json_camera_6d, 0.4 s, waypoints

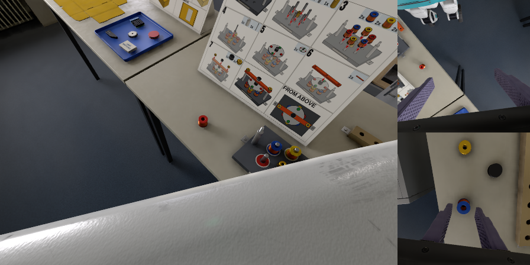R 687 -39 548, 0 50 87, -88 42 -24, 48. L -262 -165 127, 0 50 87, -97 21 -12, 128. Base. Head -14 60. Camera 510, 0 -50 -87
{"right": {"position": [0.687, -0.039, 0.548], "rotation": [0.482, 0.761, -0.435, -0.876, 0.416, -0.242], "gripper": 0.048}, "left": {"position": [-0.262, -0.165, 0.127], "rotation": [0.237, 0.841, -0.486, -0.972, 0.206, -0.117], "gripper": 0.128}, "base": [0.000, 0.000, 0.000], "head": [-0.237, 1.047]}

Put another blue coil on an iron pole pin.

{"right": {"position": [0.688, -0.026, 0.573], "rotation": [0.482, 0.759, -0.437, -0.876, 0.417, -0.242], "gripper": 0.048}, "left": {"position": [-0.262, -0.165, 0.127], "rotation": [0.237, 0.841, -0.486, -0.972, 0.206, -0.117], "gripper": 0.128}, "base": [0.000, 0.000, 0.000], "head": [-0.237, 1.047]}
